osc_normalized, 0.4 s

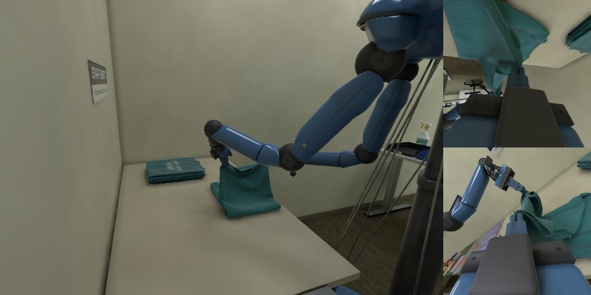R 517 6 200, 31 95 5, 82 -24 -52, 3. L 617 222 213, 18 -54 -82, 95 -13 29, 4. Base. Camera -57 979 571, 65 -71 -27, -73 -68 3

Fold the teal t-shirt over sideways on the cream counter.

[-0.183, 0.035, 0.001, 0.010, -0.004, -0.015, 1.00, -0.168, 0.032, 0.001, -0.006, 0.013, -0.014, 1.00, 0.182, -0.051, 0.010]
